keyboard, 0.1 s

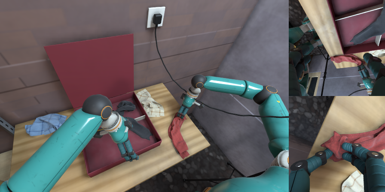R 280 685 467, -12 98 -18, -53 -22 -82, 17, tips 0 -17 143, 12 18 145, -12 18 145. L -6 515 220, 37 93 5, -14 0 99, 110, tips 0 64 146, 12 -63 147, -12 -63 147. Base. Camera 1447, 6 75 65, 100 -8 0

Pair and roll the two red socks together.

R> r1 s2 x1 thumb 0 3 -1 middle 0 -2 -1
